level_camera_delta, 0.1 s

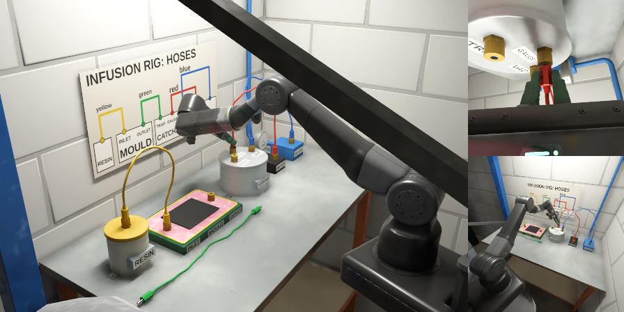R -15 609 1517, 57 70 43, -59 -2 81, 17. Base. Camera 782, 0 40 92, 100 1 0

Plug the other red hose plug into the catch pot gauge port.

R501514500499500500483 B500500500
